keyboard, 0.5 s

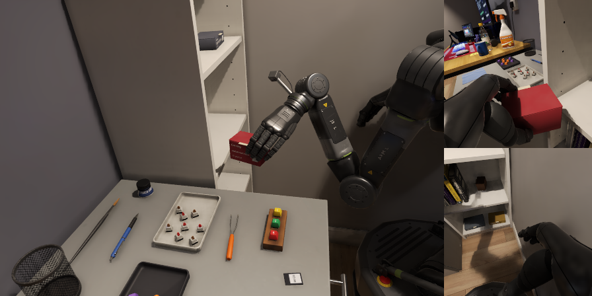R 476 493 902, -27 85 -46, -62 21 76, 96, tips 15 -12 123, 21 106 124, 4 106 125, -13 107 122, -28 104 102. L 52 419 692, -55 84 0, 44 28 85, 58, tips 15 -8 124, 21 -81 125, 4 -81 125, -13 -83 122, -28 -79 110. Camera 808, -5 51 86, 100 10 0

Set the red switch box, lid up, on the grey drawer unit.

L> a16 f7 s110 i1 q9 x15
